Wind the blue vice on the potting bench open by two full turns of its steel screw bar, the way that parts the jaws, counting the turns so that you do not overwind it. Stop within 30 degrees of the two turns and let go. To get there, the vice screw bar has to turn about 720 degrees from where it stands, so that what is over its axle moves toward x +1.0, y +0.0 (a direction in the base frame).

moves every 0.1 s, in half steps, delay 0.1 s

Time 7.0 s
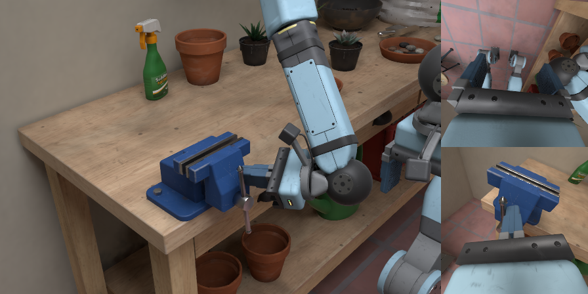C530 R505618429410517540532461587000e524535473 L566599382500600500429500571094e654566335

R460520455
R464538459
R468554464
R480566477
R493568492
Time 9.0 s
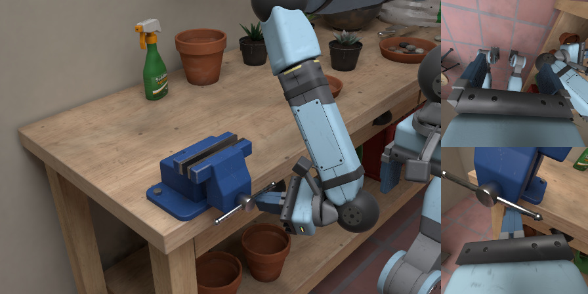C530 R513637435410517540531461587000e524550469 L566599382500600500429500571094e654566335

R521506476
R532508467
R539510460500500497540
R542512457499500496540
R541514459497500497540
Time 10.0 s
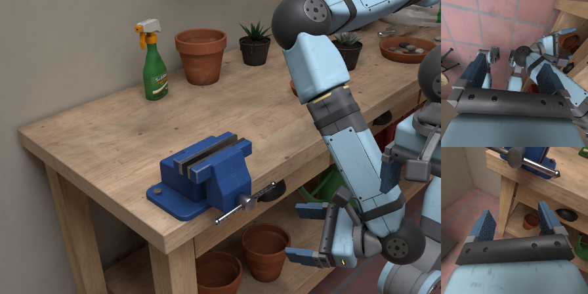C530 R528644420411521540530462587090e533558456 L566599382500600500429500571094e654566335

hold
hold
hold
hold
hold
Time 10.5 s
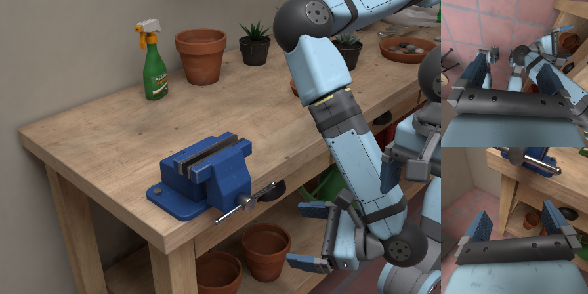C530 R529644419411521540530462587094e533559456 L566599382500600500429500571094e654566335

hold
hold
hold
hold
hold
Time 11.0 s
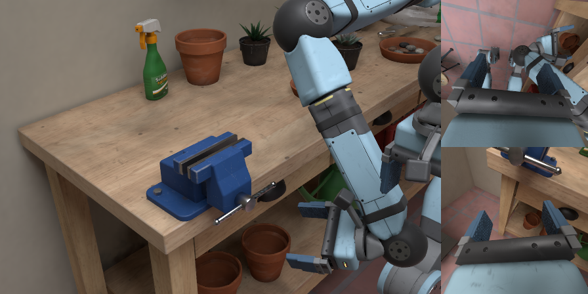C530 R529644419411521540530462587094e533559456 L566599382500600500429500571094e654566335

done
